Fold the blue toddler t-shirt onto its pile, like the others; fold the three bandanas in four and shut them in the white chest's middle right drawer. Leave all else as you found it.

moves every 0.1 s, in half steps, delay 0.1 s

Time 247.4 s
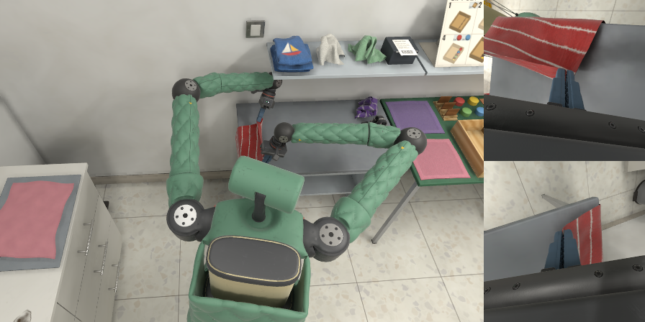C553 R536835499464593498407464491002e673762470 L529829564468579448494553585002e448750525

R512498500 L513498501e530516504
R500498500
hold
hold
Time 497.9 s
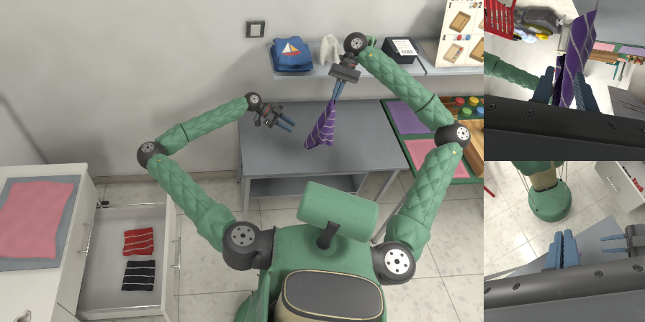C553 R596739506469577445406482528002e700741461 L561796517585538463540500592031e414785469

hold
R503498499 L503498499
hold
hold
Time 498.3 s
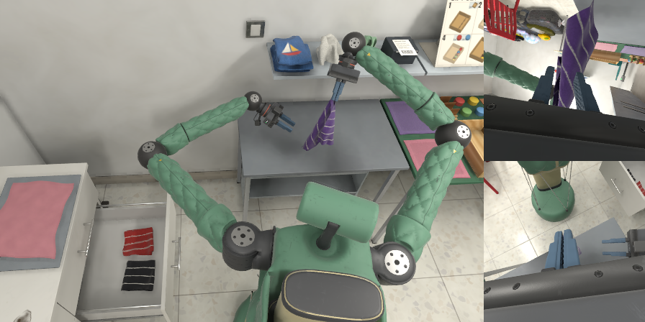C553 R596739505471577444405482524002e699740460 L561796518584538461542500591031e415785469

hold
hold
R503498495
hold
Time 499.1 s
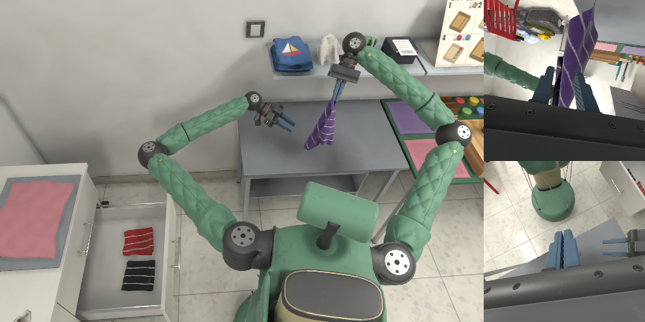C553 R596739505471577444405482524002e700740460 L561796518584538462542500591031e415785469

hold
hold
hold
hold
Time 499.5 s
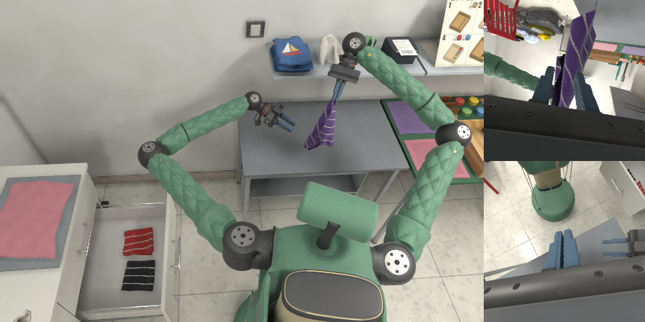C553 R596739505471577444405482524002e700740460 L561796518584538462542500591031e415785469

hold
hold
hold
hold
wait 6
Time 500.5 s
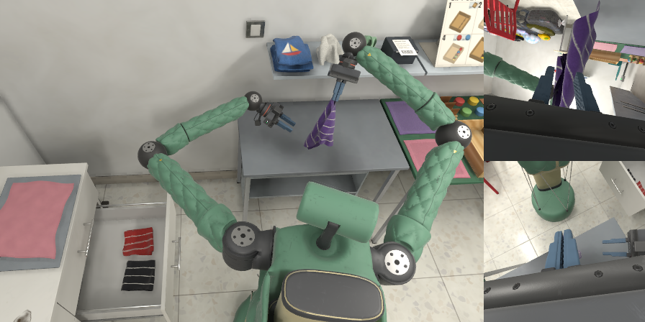C553 R596739505471577444405482524002e700740460 L561796518584538462542500591031e415785469

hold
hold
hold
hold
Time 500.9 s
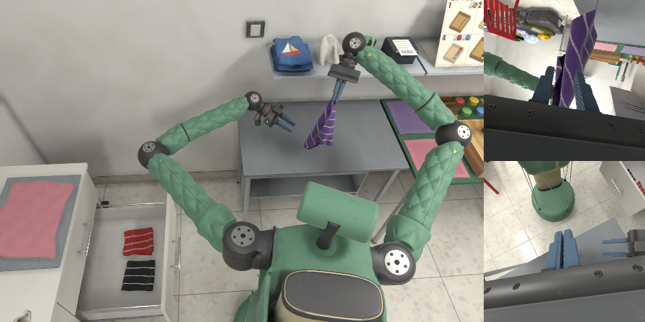C553 R596739505471577444405482524002e700740460 L561796518584538462542500591031e415785469

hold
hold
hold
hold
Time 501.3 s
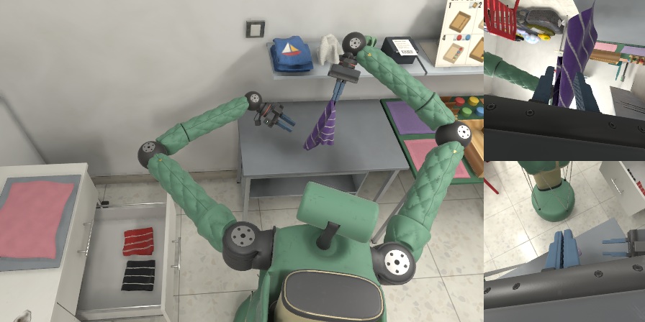C553 R596739505471577444405482524002e700740460 L561796518584538462542500591031e415785469

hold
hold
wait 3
L502496489500494500503
L501496479501488498500
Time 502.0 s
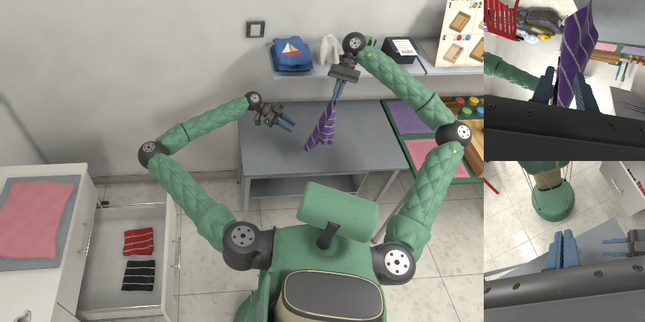C553 R596739505471577444405482524002e700740460 L561796518584538462542500591031e415785469

L503496469501482498500
L505496465499478497494
L509496466499476497500
L511498467499474497500e477488476
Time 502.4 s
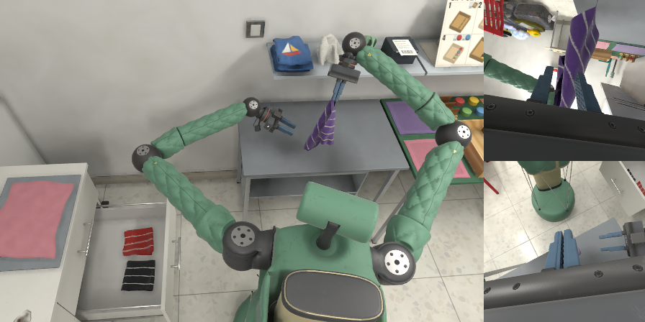C553 R596739505471577444405482524002e700740460 L562796512589537472530499595034e409785464

L513498471499474497500
L515498472499474497500
L517496476500476496500
L521498478502476497500
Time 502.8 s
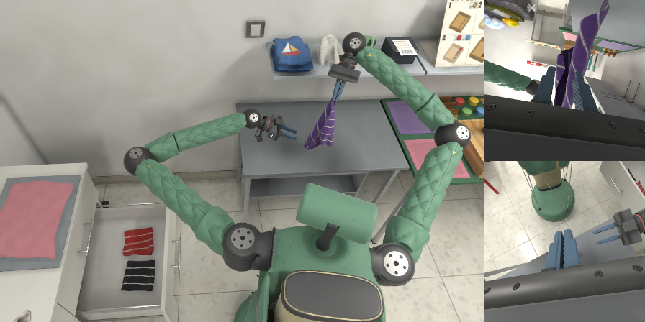C553 R596739505471577444405482524002e699740460 L565797505593535490510500599028e404781458

L528500477502474497503
L531500479500476496500
L527500486499482497500
L520498491500490500495
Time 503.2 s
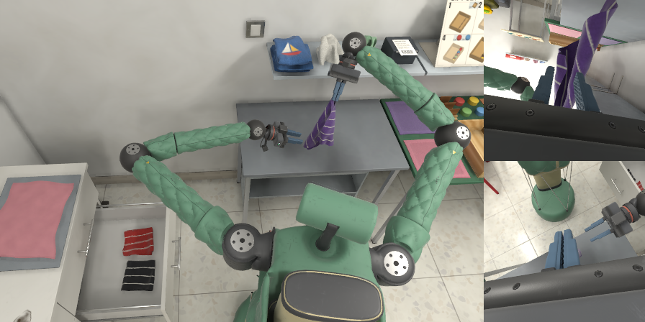C553 R596739505471577444405482524002e699741460 L571797500595531508492499600031e403772457

L514498492500494500500
L514500492501494498500
L522500490501494498505
L526500488500494500500e542408523
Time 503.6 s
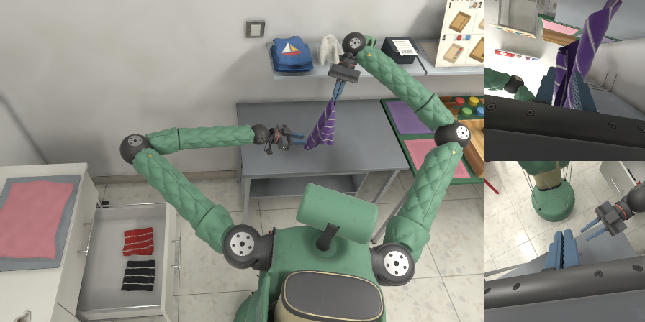C553 R596739505471577444405482524002e699741460 L575798499594530514486499599026e406761458

L518500490500494500500
L512498491500492500500e549392509
L512502491500492500500e564382507
L517498492500490500500e569394510
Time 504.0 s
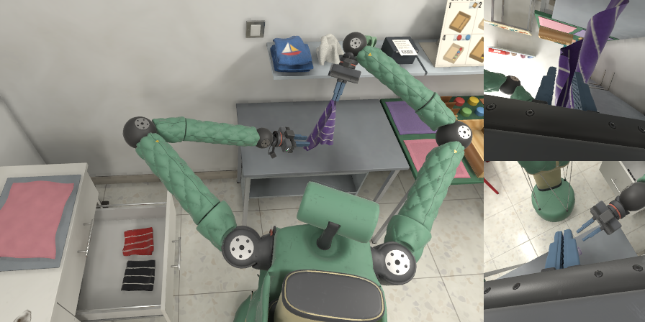C553 R596739505471577444405482524002e700740460 L579798497594529518481500598026e414737460

L516500493502492501500e553438514
Le525482513
hold
hold
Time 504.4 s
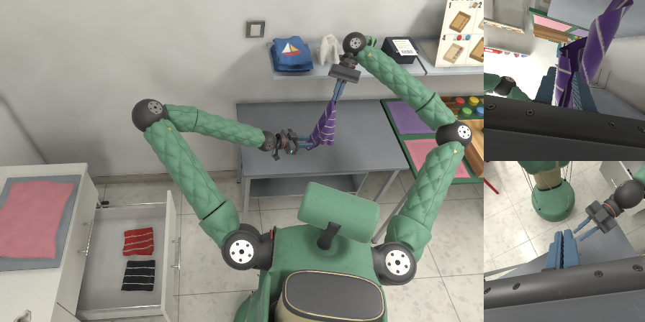C553 R596739505471577444405482524002e699740460 L581799497593529523476499597026e425719460

hold
hold
hold
L505496496
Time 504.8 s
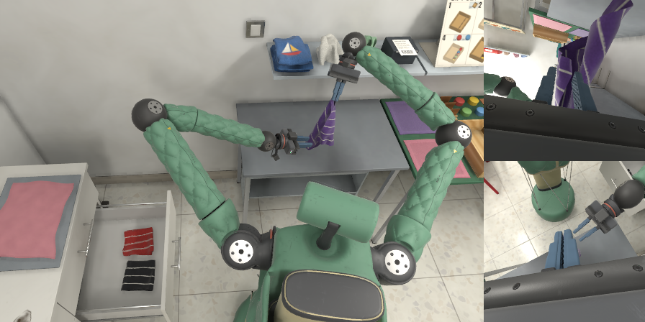C553 R596739505471577444405482524002e699740460 L581799497593529523476499597026e425719460

hold
hold
hold
hold
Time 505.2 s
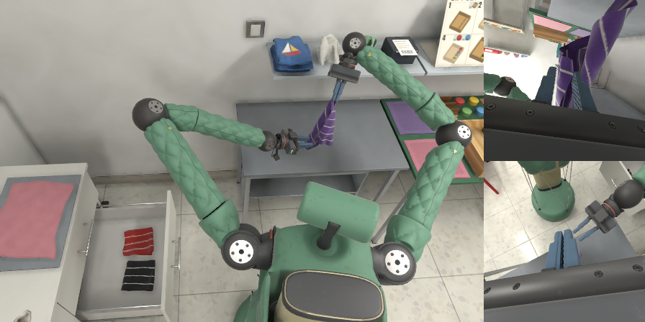C553 R596739505471577444405482524002e699740460 L581798497593529523476499597026e425719460

hold
hold
hold
hold
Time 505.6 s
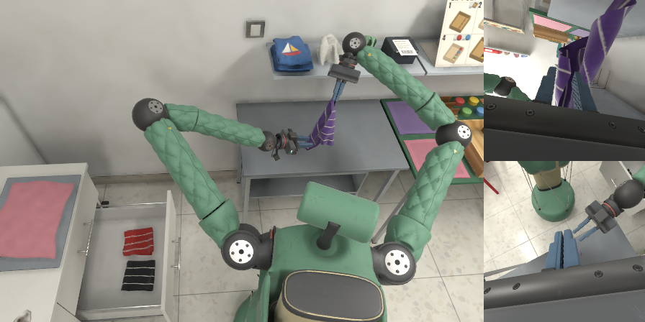C553 R596739505471577444405482524002e699740460 L581798497593529523476499597026e425719460

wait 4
L508498498500500500505
L515502502
L522504506
L525506509500500500504
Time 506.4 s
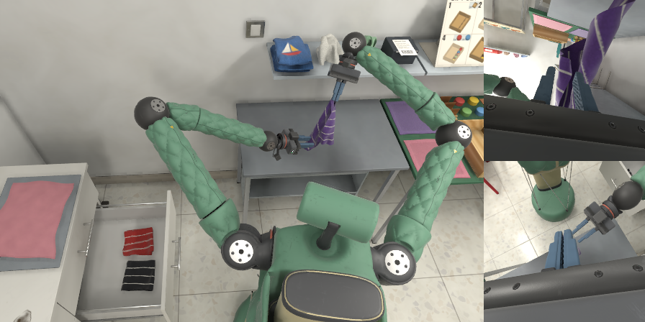C553 R596739505471577444405482524002e699740460 L583799497593529523476499597031e427718461

L528506508e527520533
L531506507e521528534
L529504506e525524532
L529504506e531514531
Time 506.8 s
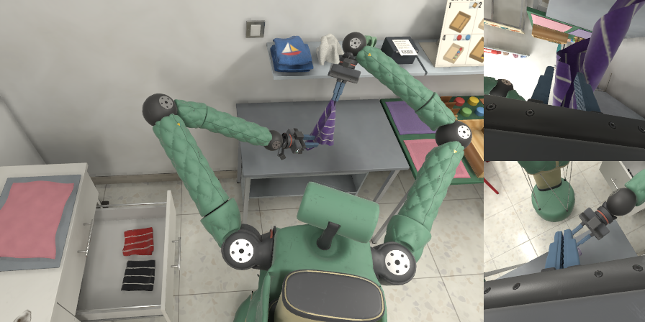C553 R596739505471577444405482524002e699740460 L589801500593529523476500597033e433719466

L528504503e533510530
L528506503e534510528
L524504503e527512524
L518502502e520514522
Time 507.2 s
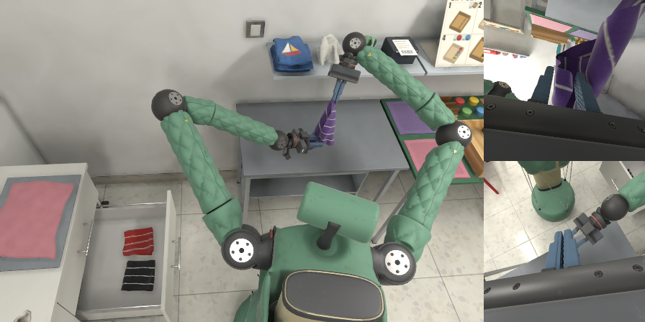C553 R596739505471577444405482524002e699740460 L595803501593529523476499597033e440717470

Le509514515
L502498497
hold
hold
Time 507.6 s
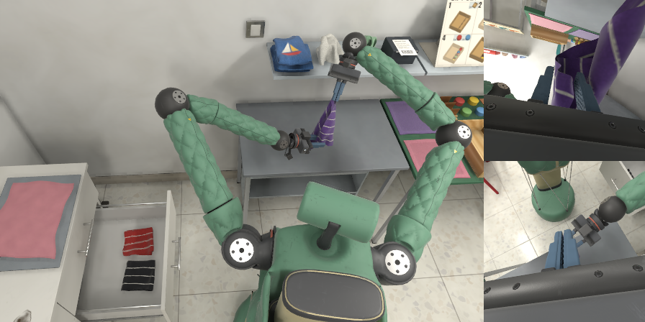C553 R596739505471577444405482524002e699740460 L597803502593529523476499597033e443717471

hold
hold
L499498497
hold
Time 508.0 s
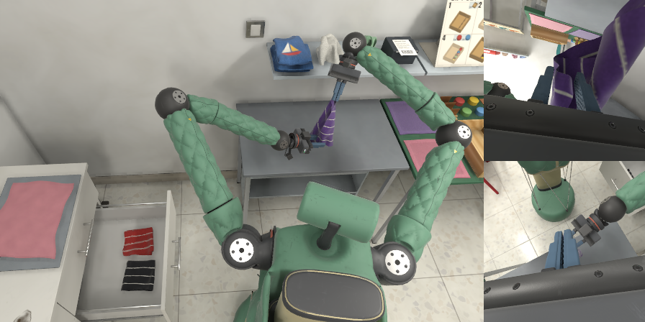C553 R596739505471577444405482524002e699740460 L597803502593529523476499597033e443717471

hold
hold
hold
hold
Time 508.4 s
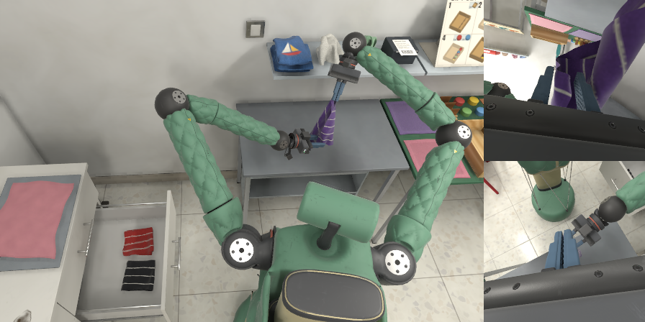C553 R596739505471577444405482524002e699740460 L596803502593529523476499597033e443717471

hold
hold
hold
hold
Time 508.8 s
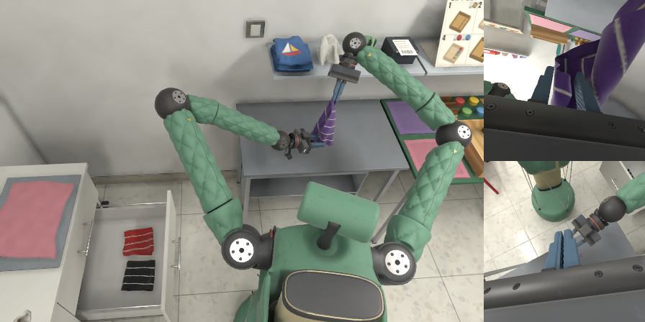C553 R596739505471577444405482524002e699740460 L596803502593529523476499597033e443717471

hold
hold
hold
hold
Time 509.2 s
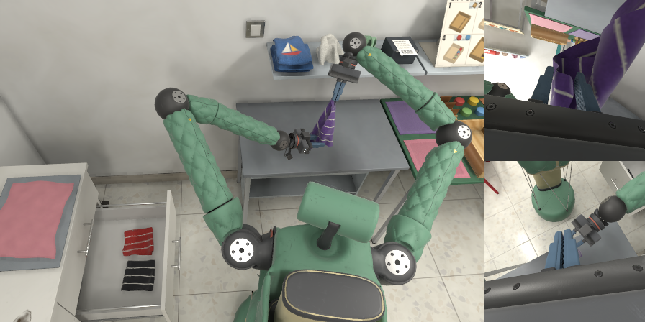C553 R596739505471577444405482524002e699740460 L596803502593529523476499597033e443717471

hold
hold
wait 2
L499496497500500500488
L497496498500500500477
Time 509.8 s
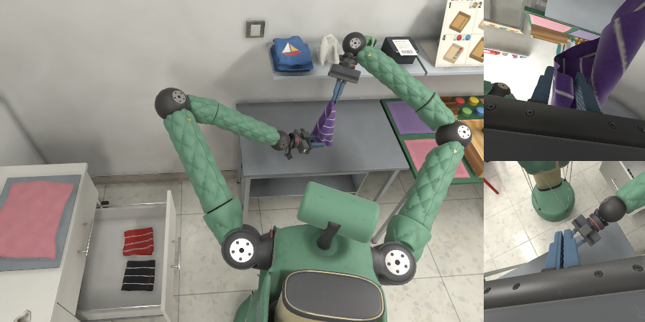C553 R596739505471577444405482524002e699740460 L596803502593529523476499597033e443717471

L495496497
L496496495
L498496496500500500497
hold
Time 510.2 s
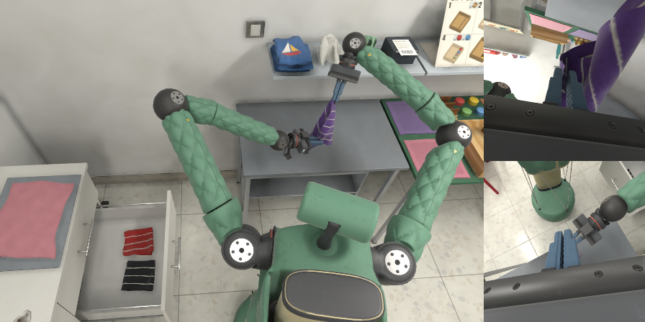C553 R596739505471577444405482524002e699740460 L595803501593529523476499597003e441717471

L501498498500500500506
L501498498500500500495
hold
hold
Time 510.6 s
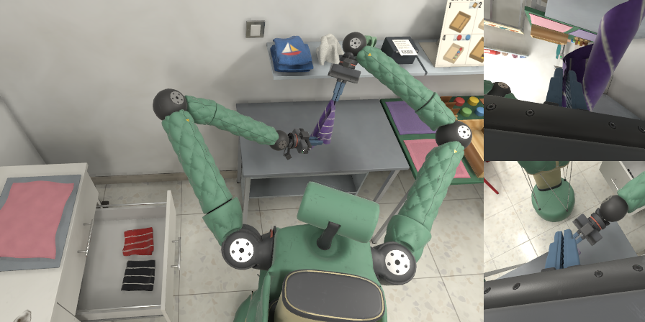C553 R596739505471577444405482524002e699740460 L595803502593529523476500597008e441717471

hold
hold
hold
hold
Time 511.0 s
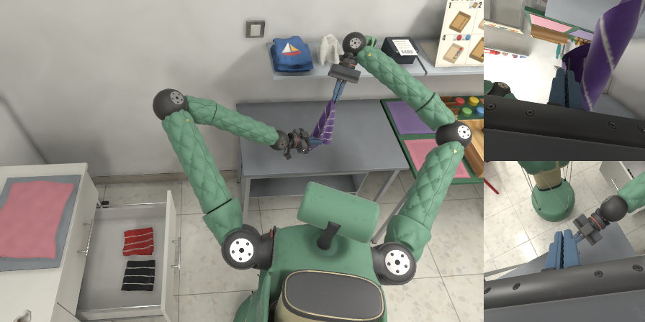C553 R596739505471577444405482524002e699740460 L595803502593529523476500597002e441717471

hold
hold
hold
hold
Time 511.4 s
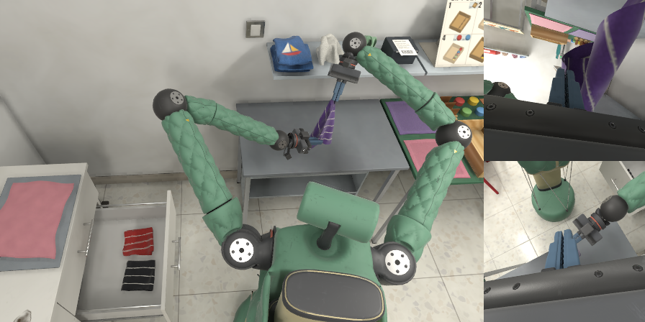C553 R596739505471577444405482524002e699740460 L595803502593529523476500597002e441717471

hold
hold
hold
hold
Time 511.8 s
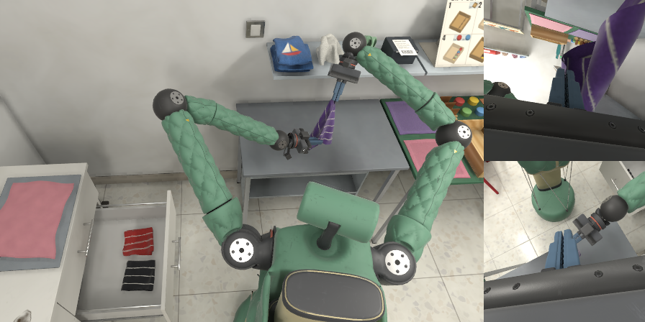C553 R596739505471577444405482524002e699740460 L595803502593529523476500597002e441717471

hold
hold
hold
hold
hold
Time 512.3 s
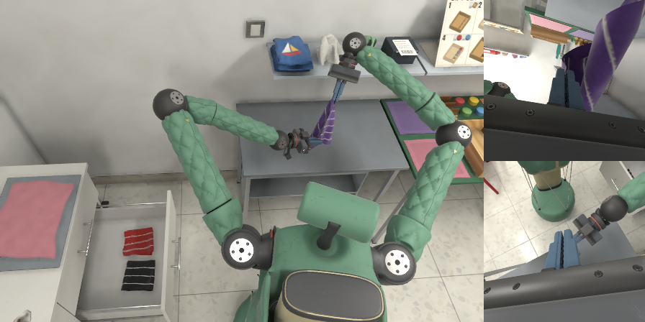C553 R596739505471577444405482524002e699740460 L595803502593529523476500597002e441717471

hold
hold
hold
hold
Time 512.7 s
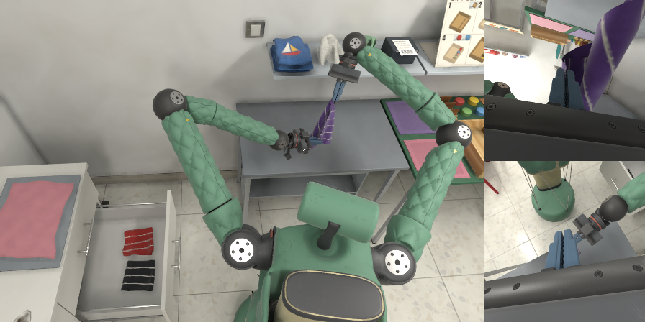C553 R596739505471577444405482524002e699740460 L595803502593529523476500597002e441717471

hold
R501496498500502500500
R503496499501508498500 L498496496
R504496498502516497500 L491494495501500503500
R506494499504526498500 L487490494499502506500
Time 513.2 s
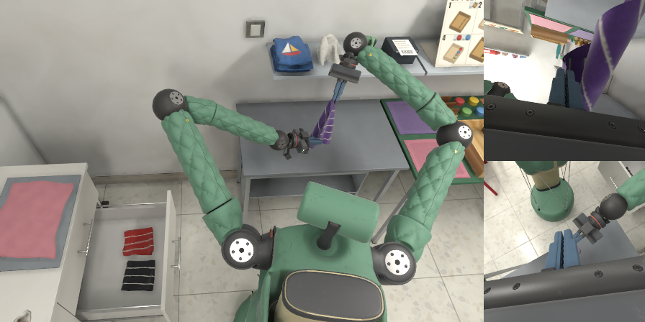C553 R597739505469578445406483528002e700739460 L595803502593529523476500597002e441717470

R507494500504532498500 L484488495499502506500
R508494502503536495500 L482488496500502507500
R508496502503536495500e524490477 L480490495499502509500
R508496502503536495500e524490477 L480490495498504508500
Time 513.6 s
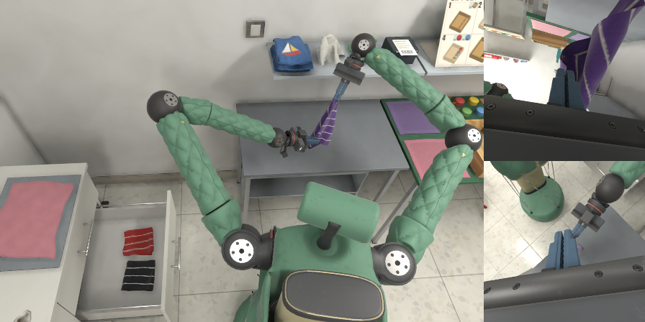C553 R597738506460580456415485550002e706738455 L590801501592534521478499597002e436716467

R506496501503536495500e523492479 L482488496499504506500
R505496503503536495500 L479488499499502506500
R505496503502536497500 L482488496499502509500
R509498505504536498500 L482488496498502508500
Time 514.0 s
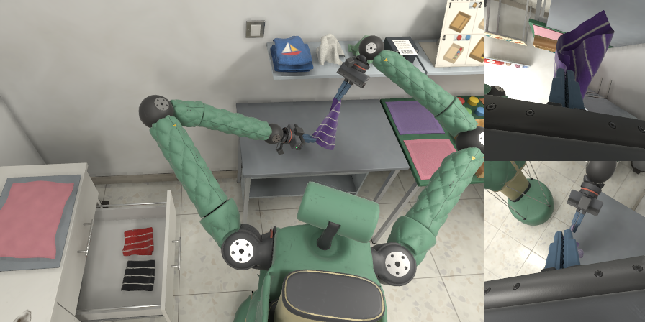C553 R598738507453583469430487571002e712734448 L586799501590539519480499598002e430719464

R507496504505536496500e516488477 L482486496499502506500
R504496505503536495500e514484478 L480486497499504506500
R502496504503536495500 L479486499499504509500
R503498507503536495500 L478488501499502509500
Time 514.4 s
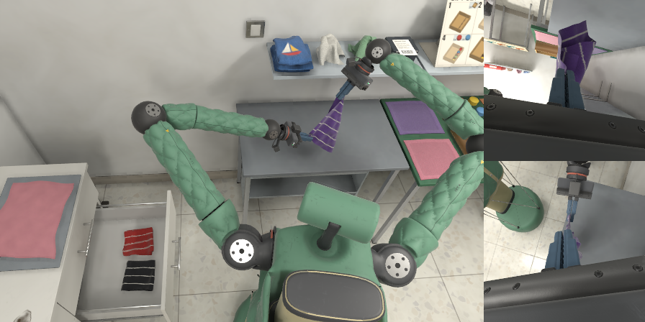C553 R599738508449585484452487587002e717731442 L581796501588544517482499598002e423723461

R504498505503536495500 L480486497499502506500
R505498503500538496500 L480486497498504508500
R502498504498536496500e502480485 L478486498498504511500
R502498504496536495500 L477486500498504511500
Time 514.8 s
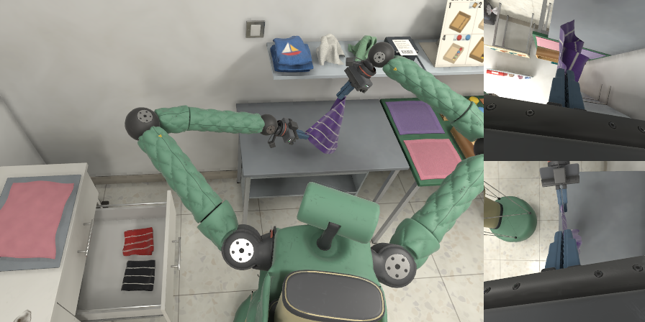C553 R600739510450587499477488596002e720728437 L576794501585550514484500599002e417728458

R505500503497536493500 L477484500498504511500
R505502503497536493500 L478484501498502511500e493504496
R505502503496534495500 L477484502500502512500e496498495
R505502503496536495500 L477482502500504512500e495502497
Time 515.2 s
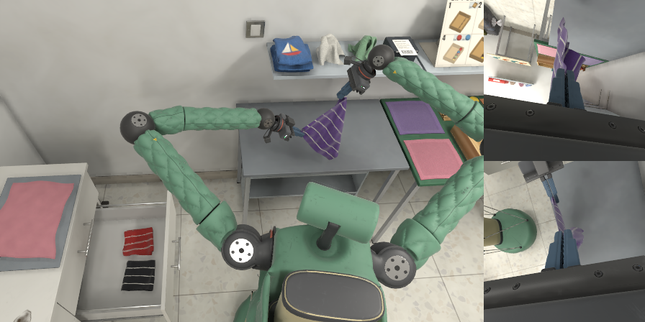C553 R600739512455589509503491600002e721722432 L571791502581557512486499599002e414729455

R505504503496536495500 L477482502498504511500
R503504502496536495500 L476482501498504511500
R505504503497536493500 L475482503500504512500
R505504503497536493500 L476482504500502512500
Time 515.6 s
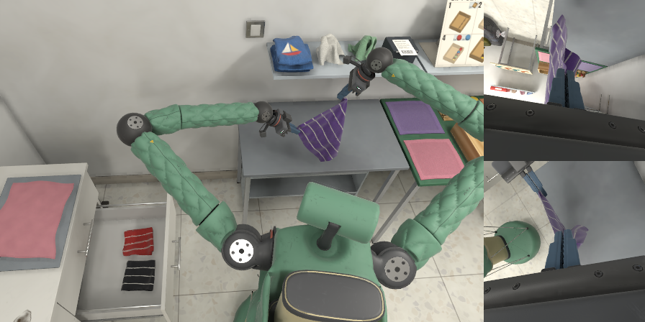C553 R601741513462591517529494595002e720718429 L565787503577563509489499599002e411729452

R505506503496536495500e487476494 L477484502497502512500
R505506503498536496500 L477484502497504512500
R505504503496536495500 L477482502500504512500
R507504504497536493500 L477482502500504512500e504490500
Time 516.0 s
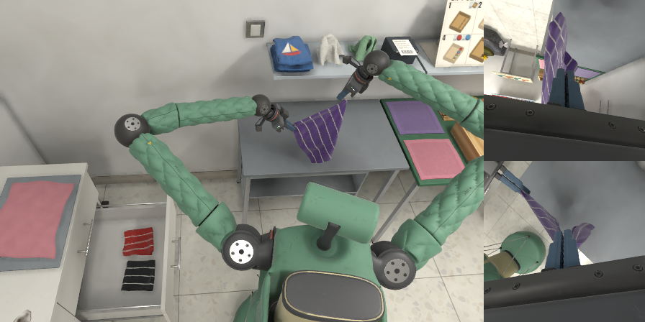C553 R602743515471593524554495584002e719712426 L560784504571570506491500600002e410728450

R505504503497532493500 L480486502498504511500e508490502
R504502500498520496500 L490490501
hold
R504496498 L501496498
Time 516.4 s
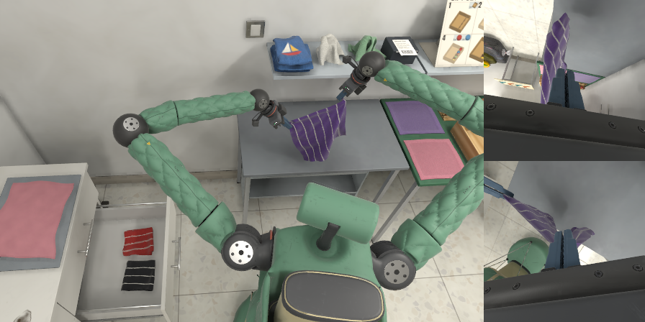C553 R602744516479594527569495572002e716707425 L556781505567574504493500600002e410726449

hold
hold
hold
R503500499498516499500 L493492500500500504500
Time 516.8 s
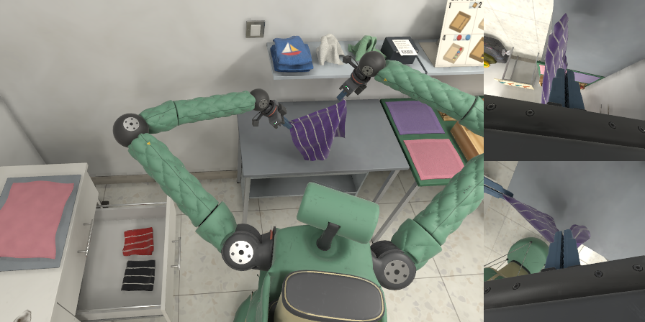C553 R603744516479594527569495573002e716707425 L556781505567574504493500600002e410726449

R503504502497530498500 L483488504499500509500
R502506504497536498500e478476505 L479486504500500512500
R501508503496536500500 L479486504499500513500
R501508503496536500500 L481484505499500513500
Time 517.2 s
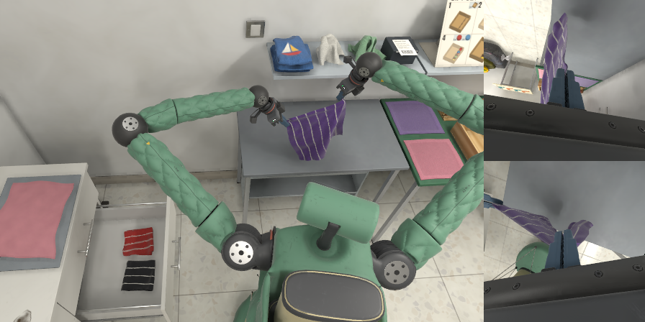C553 R603746517485595528583496556002e713704424 L552779506562578504493500600002e410724448

R501510506497536498500 L481486505500500512500
R500510507497538498500e468476511 L480486506500500512500
R499508506496536500500e466476510 L480486506500500512500
R500510504496536500500 L482484506500500512500
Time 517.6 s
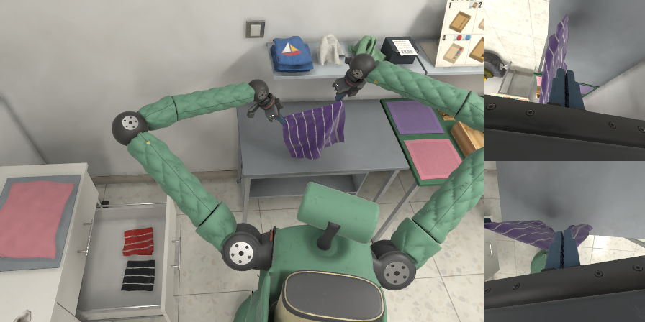C553 R603748519494596528595497532002e709698424 L548777508555583504493500600002e410721446

R499512506495536497500 L484484507500500512500e517482506
R497510505497536498500 L484484507498500511500e517480506
R496510507496536500500 L482486506498500511500
R496510507496536500500 L484486507499500513500
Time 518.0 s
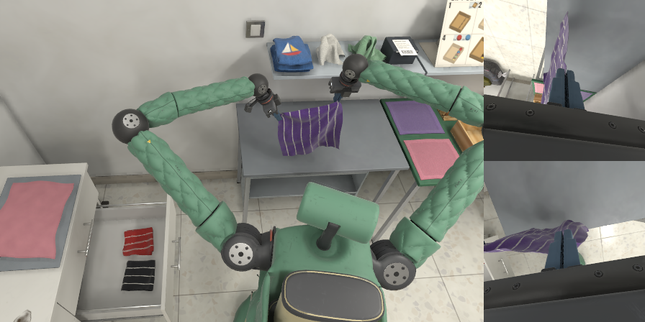C553 R602751521502597525600497505002e702693425 L544773510549587503493500600002e412717445

R496512507497536498500 L486488508499500513500
R495510504497536498500 L487488506500500512500
R495510504496536500500 L485488505500500512500
R495508504496536500500 L484488507500500512500
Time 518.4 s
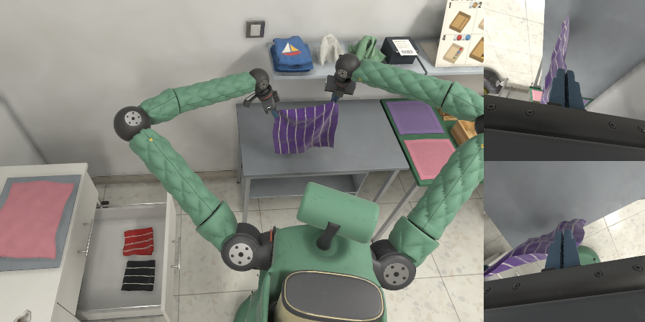C553 R601754523509598520597495478002e695689427 L540771512541591502493500600002e414714445

R499508506497536501500e461488518 L487488506500500512500
R496510507499536502500 L490490505499500509500
R494510506499536502500 L490490505499500509500
R496510507499536502500 L489490507499500509500
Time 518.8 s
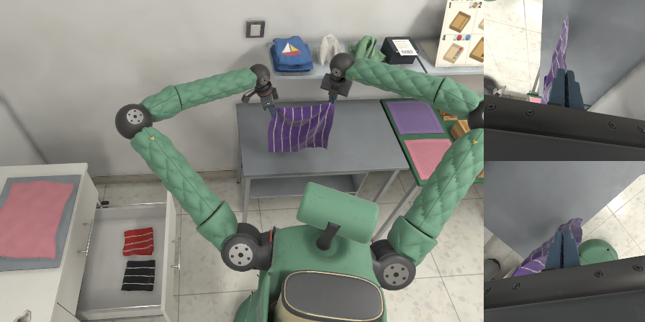C553 R600757525513598515588495453002e688685429 L537769514534594502493501600002e416712445

R496510507499536502500 L488490509501500510500
R494510506499536502500 L490490508501500510500
R494508506499536502500 L491490506498500511500e517498518
R496508507498538503500 L491490506498500511500e514508523
